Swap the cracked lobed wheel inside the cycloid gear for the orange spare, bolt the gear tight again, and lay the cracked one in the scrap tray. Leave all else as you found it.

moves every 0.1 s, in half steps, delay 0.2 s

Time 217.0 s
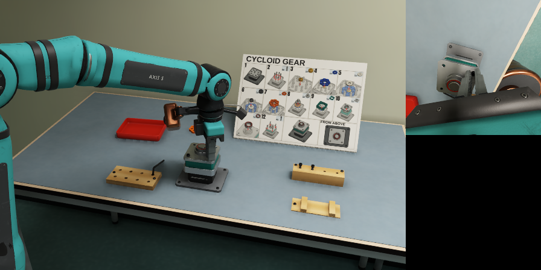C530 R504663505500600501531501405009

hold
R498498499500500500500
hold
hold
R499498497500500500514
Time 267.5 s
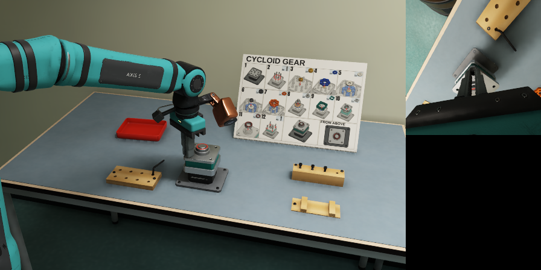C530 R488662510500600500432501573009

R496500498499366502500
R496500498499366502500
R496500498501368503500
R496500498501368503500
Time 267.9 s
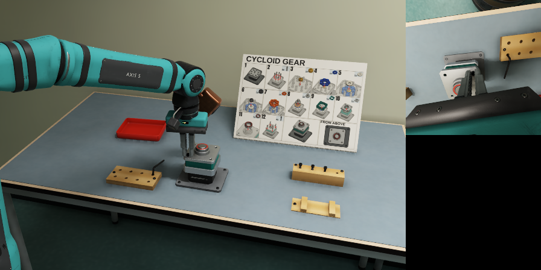C530 R488662510501600500400501504009

R496500498499368502500
R496500498500366500500
R496500498500366500500
R496500498499366502500
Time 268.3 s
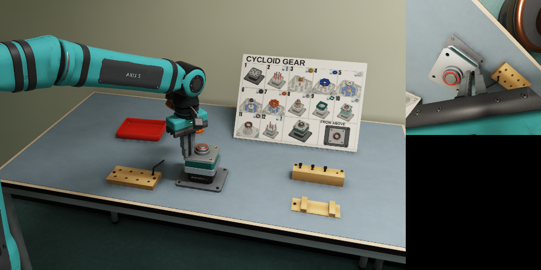C530 R488662510500600500426500433009

R496500498499368502500
R498500499499368502500
R498500499499374502500
R498500499500410500500
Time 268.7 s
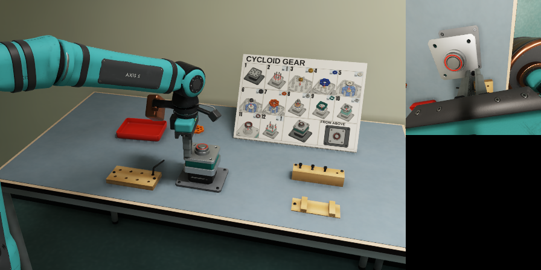C530 R488662509500600500494500400009

R498500499500452500500
hold
hold
R498500499500498500500
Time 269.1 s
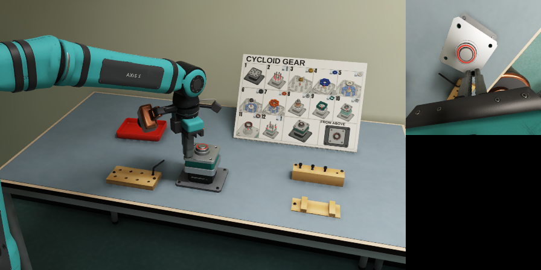C530 R488662509500600500549500413009

hold
hold
hold
R498500499500500500514
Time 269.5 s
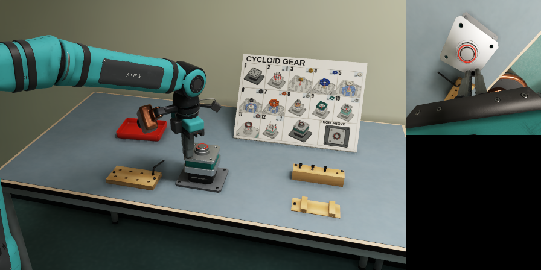C530 R488662509500600500551500414009

R498500499500500500505
hold
hold
R497496497501524498500
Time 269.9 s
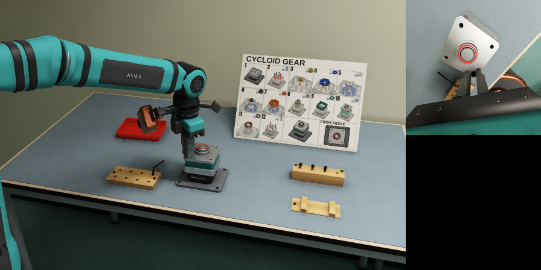C530 R488663510499600500551500414014

R496496498501566498500
R496498498500602500500
R496498498500624500500
R498498499500630500500
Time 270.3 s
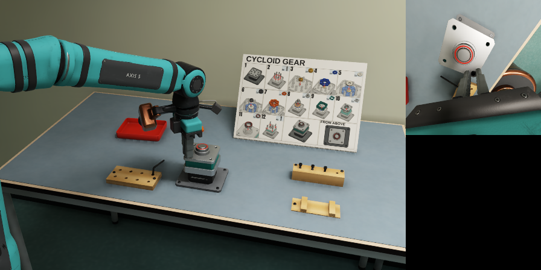C530 R488663509500600500532500405014

R498496499500632500500
R498496499500632500500
R499498497501632498500
R499498497501632498500
